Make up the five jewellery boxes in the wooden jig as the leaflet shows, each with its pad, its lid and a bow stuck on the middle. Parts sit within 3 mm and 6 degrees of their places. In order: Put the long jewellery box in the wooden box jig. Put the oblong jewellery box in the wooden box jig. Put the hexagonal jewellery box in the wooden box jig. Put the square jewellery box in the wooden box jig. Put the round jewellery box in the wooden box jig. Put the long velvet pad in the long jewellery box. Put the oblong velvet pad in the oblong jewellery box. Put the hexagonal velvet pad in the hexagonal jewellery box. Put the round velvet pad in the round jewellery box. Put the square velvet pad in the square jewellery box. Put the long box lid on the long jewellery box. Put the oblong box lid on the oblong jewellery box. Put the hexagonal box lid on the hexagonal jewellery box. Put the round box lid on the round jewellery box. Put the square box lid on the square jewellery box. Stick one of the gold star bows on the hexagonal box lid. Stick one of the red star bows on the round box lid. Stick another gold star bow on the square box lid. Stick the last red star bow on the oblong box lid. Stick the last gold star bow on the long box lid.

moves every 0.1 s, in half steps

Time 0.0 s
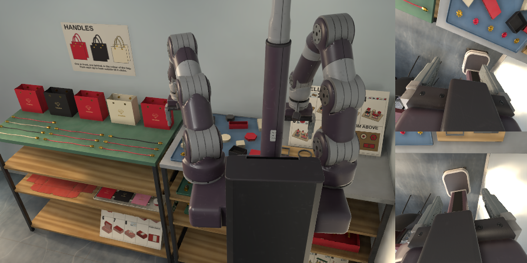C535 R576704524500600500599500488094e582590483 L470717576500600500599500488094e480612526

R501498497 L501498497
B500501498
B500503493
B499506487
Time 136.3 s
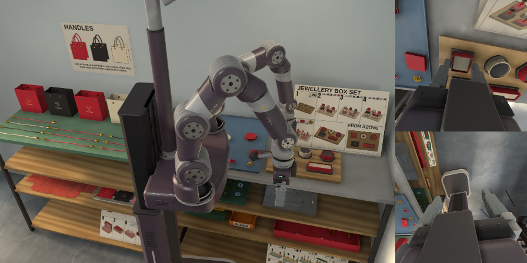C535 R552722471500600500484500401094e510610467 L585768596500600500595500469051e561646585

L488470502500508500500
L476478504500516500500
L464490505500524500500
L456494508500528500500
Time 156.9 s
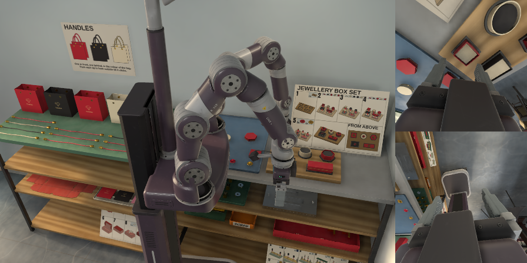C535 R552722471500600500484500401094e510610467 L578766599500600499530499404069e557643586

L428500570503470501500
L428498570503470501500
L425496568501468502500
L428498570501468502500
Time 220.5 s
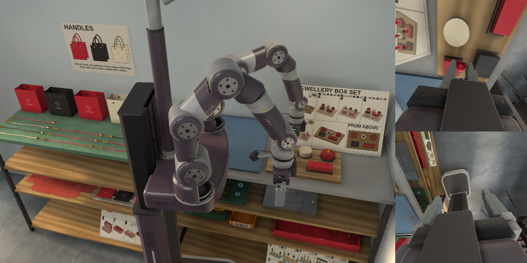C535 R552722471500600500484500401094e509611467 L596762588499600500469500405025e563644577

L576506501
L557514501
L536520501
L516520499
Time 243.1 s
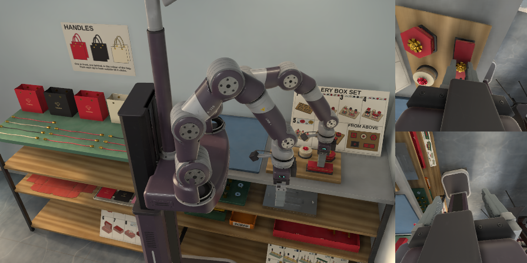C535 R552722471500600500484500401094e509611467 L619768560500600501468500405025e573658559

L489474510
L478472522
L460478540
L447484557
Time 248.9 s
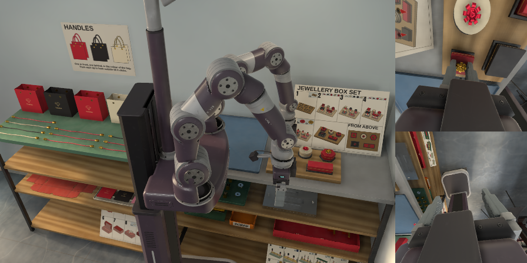C535 R552722471500600500484500401094e509611467 L586769596500600500468500405025e561648585

L497508499500500500510
hold
hold
L497504499
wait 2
L497500499
L497498499
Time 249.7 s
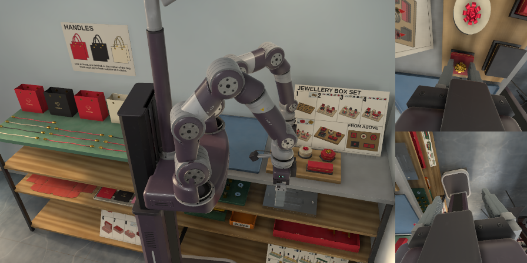C535 R552722471500600500484500401094e509611467 L586769596500600500468500405035e561648585

L497496499
L498494501
L498494501
hold
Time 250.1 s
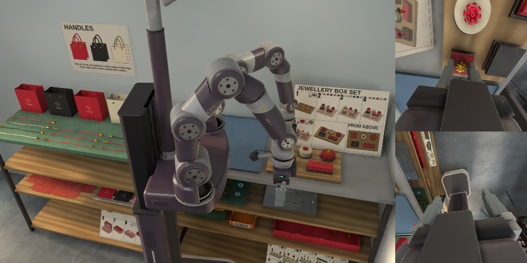C535 R552722471500600500484500401094e509611467 L586769596500600500468500405035e560648585

hold
hold
L497498499500500500497
hold
L497498499500500500497
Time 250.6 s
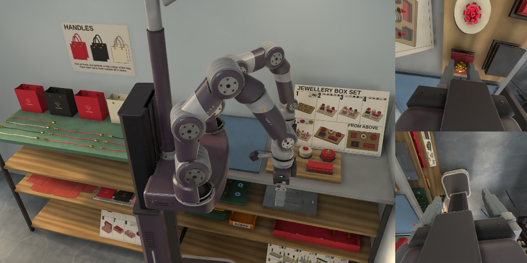C535 R552722471500600500484500401094e509611467 L586769596500600500468500405032e560648585

hold
L499498498500500500497
hold
L497498499500500500497
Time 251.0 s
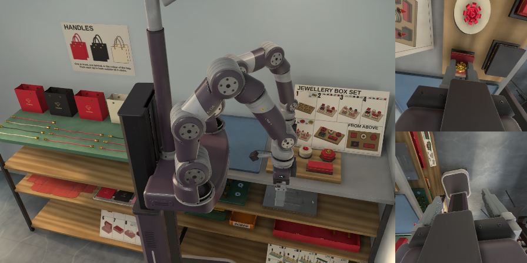C535 R552722471500600500484500401094e509611467 L586769596500600500468500405026e560648585

hold
hold
hold
L499494498
L499490498
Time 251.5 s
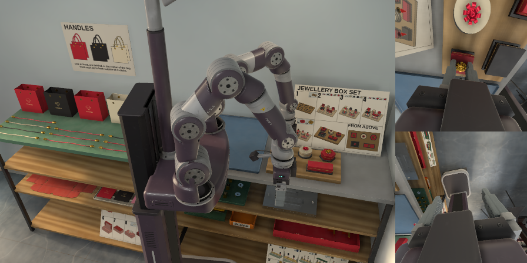C535 R552722471500600500484500401094e509611467 L586769596500600500468500405025e560647584

hold
hold
hold
L498490501500500500497
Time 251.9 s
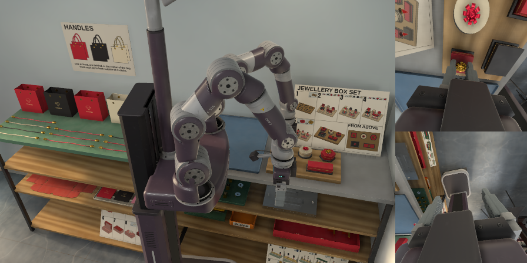C535 R552722471500600500484500401094e509611467 L586768596500600500468500405025e560647584

L498480501
L496472499
L496470499
L497476499502500499500
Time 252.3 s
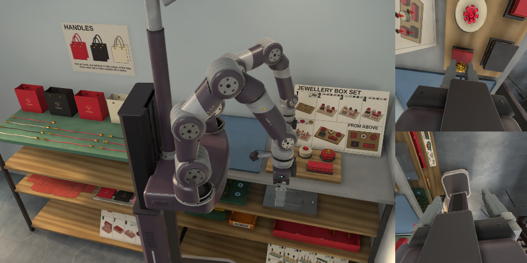C535 R552722471500600500484500401094e509611467 L586764596500600500468500405025e558643584

L497486499
L497498499
L498508501
L498520501
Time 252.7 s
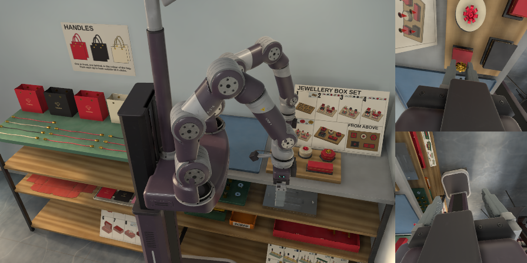C535 R552722471500600500484500401094e509611467 L586762596500600501468501405025e558642583

L497526499
L497524499
L497516499
L497508499
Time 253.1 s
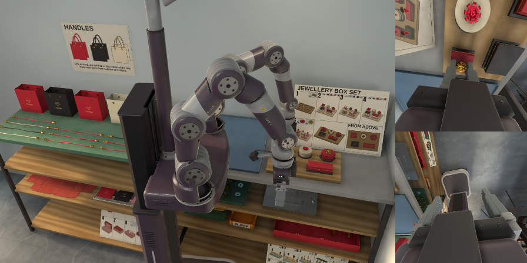C535 R552722471500600500484500401094e509611467 L586768596500600500468500405025e560647584

hold
hold
hold
L499498496
hold
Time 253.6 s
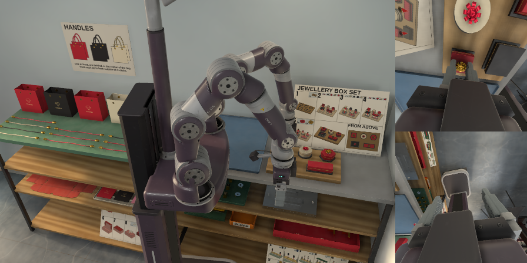C535 R552722471500600500484500401094e509611467 L586768596500600501468501405025e560647584

L499500496
hold
L497500499
L497502499
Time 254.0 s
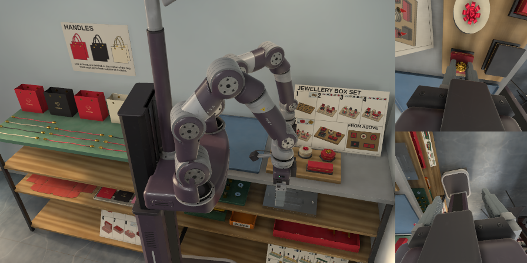C535 R552722471500600500484500401094e509611467 L586769596500600501468501405025e560647584

L497502499
L497502499
hold
L497502499
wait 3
L497500499
L497498499
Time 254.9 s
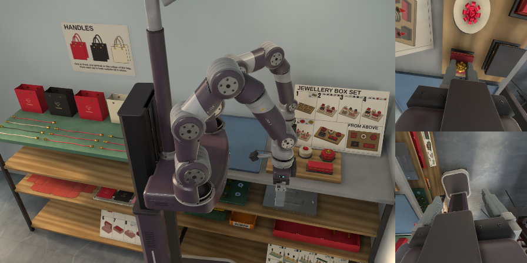C535 R552722471500600500484500401094e509611467 L586769596500600501468501405025e560648584

L497494499
L499492498
hold
hold
hold
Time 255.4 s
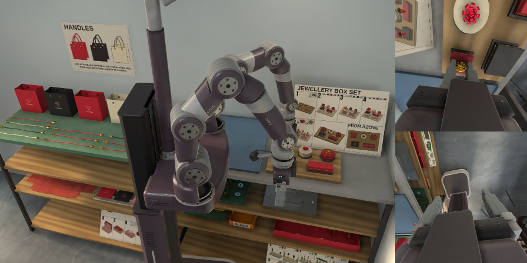C535 R552722471500600500484500401094e509611467 L586768595500600501468501405025e560647584

L498500501
L496500501
hold
L497498499
L497500499
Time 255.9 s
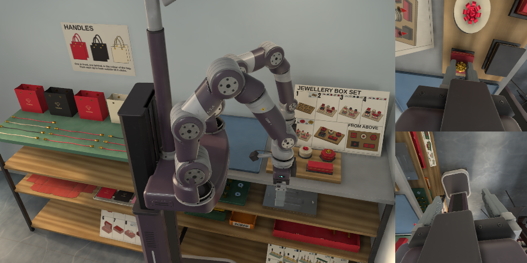C535 R552722471500600500484500401094e509611467 L586769596500600501468501405025e560647584

L497502499
L497502499
L497502499
hold
hold
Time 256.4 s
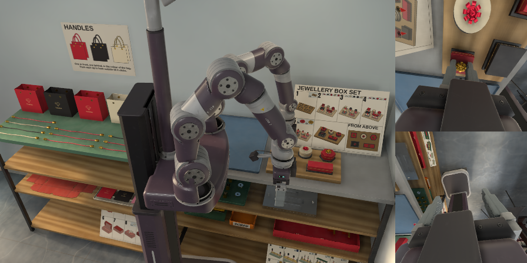C535 R552722471500600500484500401094e509611467 L586769596500600501468501405025e560648584

L497500499500500500519
L497498499
L497496499
L497494499
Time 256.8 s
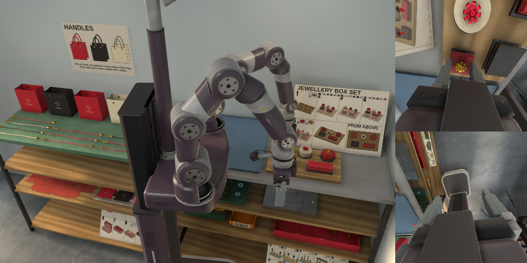C535 R552722471500600500484500401094e509611467 L586769596500600501468501405044e560648584

L497490499
L496482499
L487474500
L477468499
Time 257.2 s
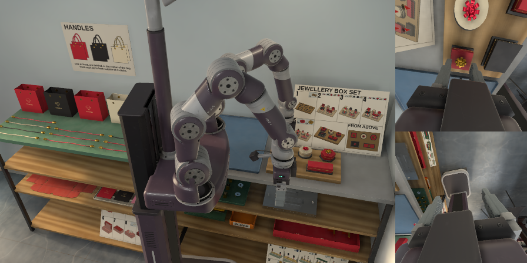C535 R552722471500600500484500401094e509611467 L584765596500600501468501405044e559644584

L453476503
L428486504
L413494505
L406500503
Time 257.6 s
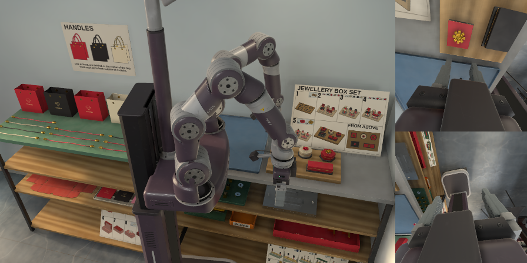C535 R552722471500600500484500401094e509611467 L568762597501600501468501405044e552638586

L402500502
L399500501499498503500
L398498502
Re500502500 L398494502e450490533
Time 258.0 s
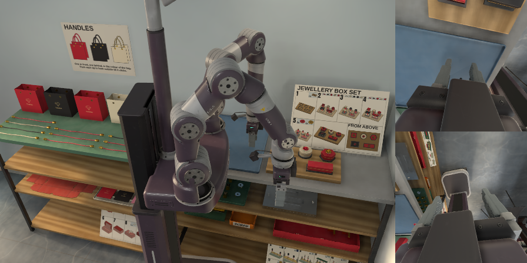C535 R552722471500600500484500401094e509611467 L549763597500600500469500405044e543636593

L401494505500500500500
L401498505
L399498501
L401496498
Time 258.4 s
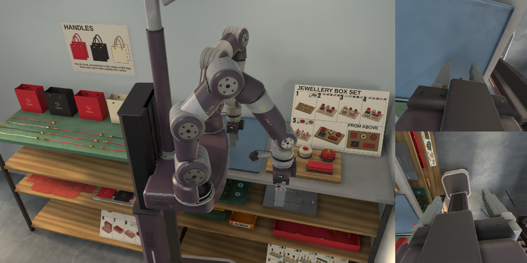C535 R552722471500600500484500401094e509611467 L525762598501600499469500405044e529635602

L401498498
L399500501
L399502501
L401502500501498504500
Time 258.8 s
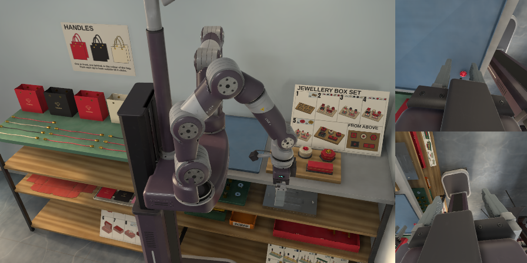C535 R552722471500600500484500401094e509611467 L503762598501600499469500405044e506636609

L401508500
L410518502
L437542501
L469562502
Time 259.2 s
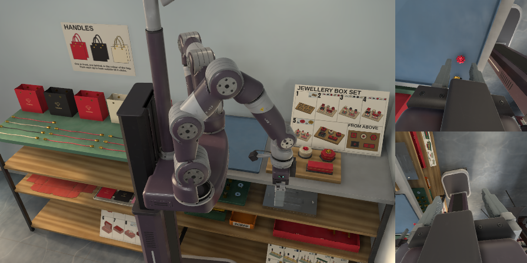C535 R552722471500600500484500401094e509611467 L487769598501600500470500405044e483642611

L490562501
L498552501
L501536502
L500520500
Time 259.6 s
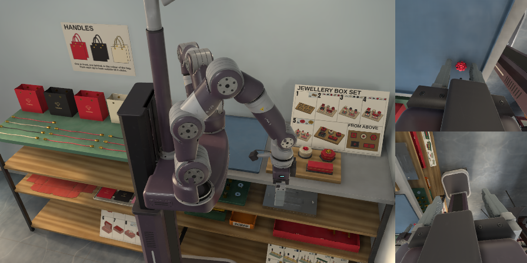C535 R552722471500600500484500401094e509611467 L486779599500600499470499405044e481654616

hold
L499500498
hold
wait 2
L500498500500500500497
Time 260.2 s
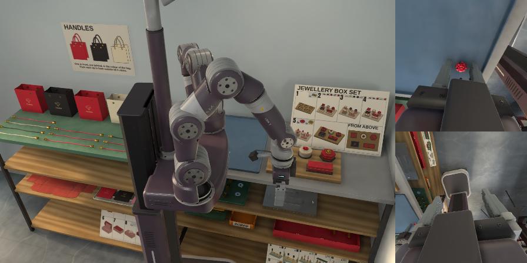C535 R552722471500600500484500401094e509611467 L486780599500600500470500405044e481656617

hold
L499500498500500500497
hold
L499498498500500500497
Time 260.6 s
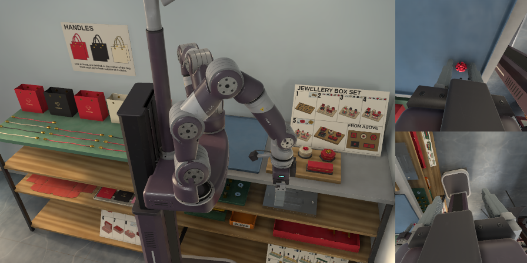C535 R552722471500600500484500401094e509611467 L486780599500600500470500405039e481656617

hold
L501498497500500500497
hold
L500500500500500500497
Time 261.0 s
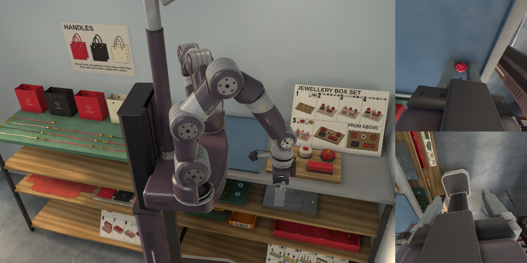C535 R552722471500600500484500401094e509611467 L486780599500600500470499405030e481656617

hold
L499498498500500500497
hold
L502498499502500499497
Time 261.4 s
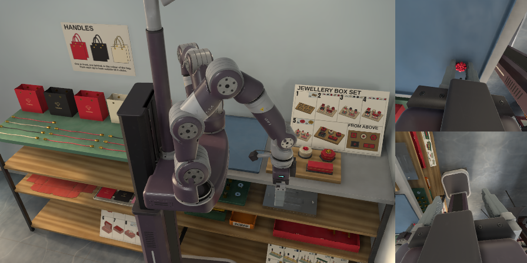C535 R552722471500600500484500401094e509611467 L486780599500600500470500405026e481656617

hold
L499498498500500500497
hold
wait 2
L499492498
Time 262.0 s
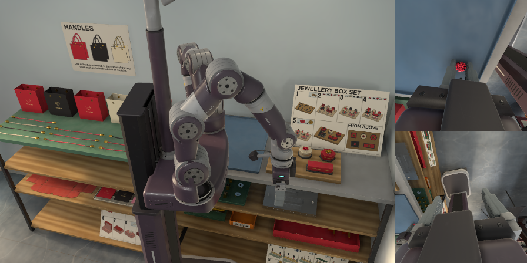C535 R552722471500600500484500401094e509611467 L486780599500600500470500405025e481655617

L499484498
L499470498
L499454498
L505436496
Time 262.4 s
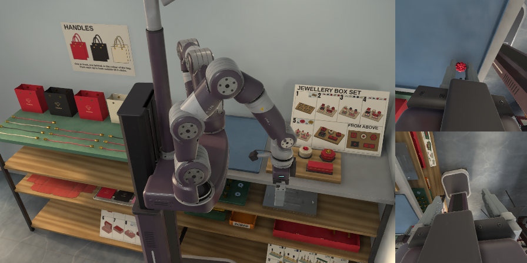C535 R552722471500600500484500401094e509611467 L486773599500600500470500405025e481648614

L516430491
L547448483
L579470477
L596488471
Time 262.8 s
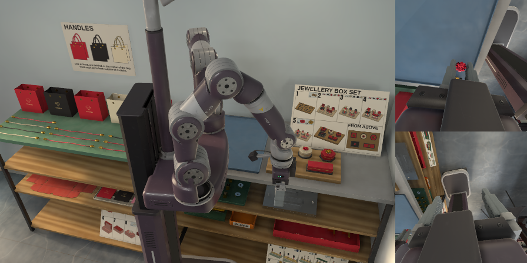C535 R552722471500600500484500401094e509611467 L493763596499600500470500405025e496637610

L598498471
L596500471
L595500469
L593498470499498496500
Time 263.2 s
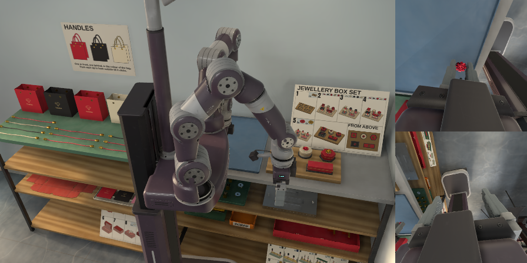C535 R552722471500600500484500401094e509611467 L517762590498600500470500405025e525637602

L592498472
L594500474
L594500474
L594498474
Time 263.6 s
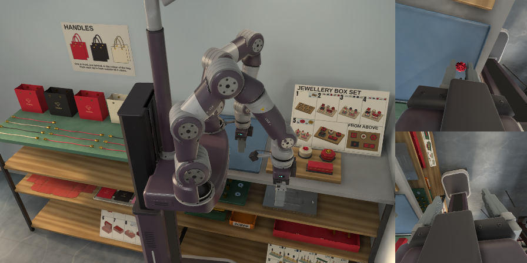C535 R552722471500600500484500401094e509611467 L537762584499600500471500404025e542635587

L597498475
Re500502500 L597496475e545500456
L593496476e540502462
L593500474e529508461
